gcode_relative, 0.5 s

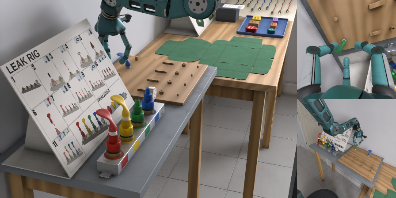R 549 -180 94, 0 0 -100, -50 86 1, 50, tips 0 -33 152, 29 17 153, -29 17 152. Base. Camera 262 1167 605, 11 -90 -43, -99 -12 0

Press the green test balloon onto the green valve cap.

G91 G1 X2.3 Y0.3 Z-6.1 A0.0 B0.0 C0.0 S49.6
